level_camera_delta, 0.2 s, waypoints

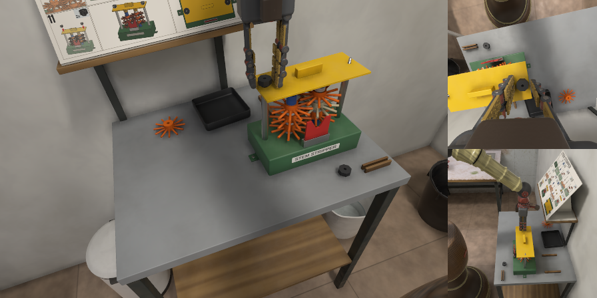R 52 306 511, 0 100 1, -99 0 -16, 39. Base. Camera 545, -8 71 70, 99 11 0

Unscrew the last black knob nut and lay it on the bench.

R500501501500501499500 B500500500
